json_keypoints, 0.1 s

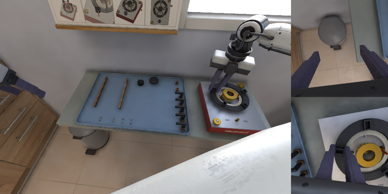R 399 -451 89, 0 0 -100, -68 -74 0, 21. L 590 286 144, 28 -13 -95, -44 -90 0, 93. Base. Head -20 52. Camera 141 -26 520, 58 -21 -79, -34 -94 0
{"right": {"points": [398.8, -450.7, 208.5, 413.0, -435.9, 88.5, 385.5, -465.8, 88.5]}, "left": {"points": [557.2, 301.8, 257.9, 565.7, 234.6, 143.7, 615.2, 336.7, 143.7]}, "base": [0.0, 0.0, 0.000], "head": [-0.350, 0.906]}

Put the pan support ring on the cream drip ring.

{"right": {"points": [399.1, -450.0, 208.9, 406.0, -443.3, 88.8, 392.2, -458.3, 88.9]}, "left": {"points": [557.0, 302.0, 257.9, 565.6, 234.8, 143.7, 615.0, 336.9, 143.8]}, "base": [-0.1, 0.0, 0.000], "head": [-0.349, 0.904]}
